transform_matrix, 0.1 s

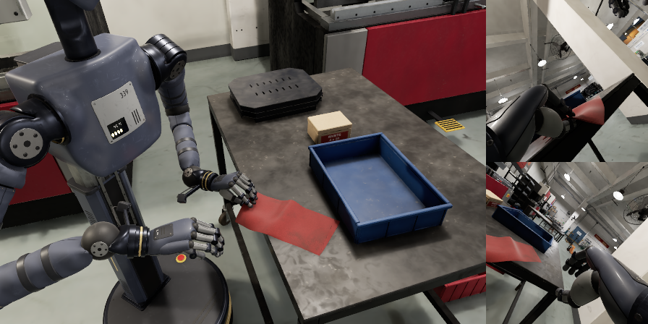R 437 -109 995, 44 38 -82, 58 57 57, 36, tips 15 21 125, 21 72 125, 4 72 125, -12 73 121, -27 75 109. L 369 158 866, 85 3 -52, -52 -1 -86, 0, tips 15 -34 125, 22 -49 125, 4 -49 126, -13 -48 122, -28 -49 109. Camera 810 -461 1616, -46 64 -61, 84 54 -8
right matrix: -0.685 0.584 0.436 0.437 0.728 0.573 0.376 -0.109 -0.030 0.575 -0.818 0.995; gripper: 0.036; thumb: 0.015 0.021 0.125; index: 0.021 0.072 0.125; middle: 0.004 0.072 0.125; ring: -0.012 0.073 0.121; little: -0.027 0.075 0.109
left matrix: 0.032 -0.518 0.855 0.369 -0.999 -0.014 0.029 0.158 -0.003 -0.855 -0.518 0.866; gripper: 0.000; thumb: 0.015 -0.034 0.125; index: 0.022 -0.049 0.125; middle: 0.004 -0.049 0.126; ring: -0.013 -0.048 0.122; little: -0.028 -0.049 0.109

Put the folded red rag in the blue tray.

right thumb: 0.015 0.021 0.124; middle: 0.004 0.073 0.125
left matrix: 0.032 -0.552 0.833 0.372 -0.999 -0.017 0.028 0.158 -0.001 -0.834 -0.552 0.875; thumb: 0.018 -0.064 0.113; index: 0.019 -0.034 0.118; middle: 0.005 -0.041 0.121; ring: -0.013 -0.047 0.122
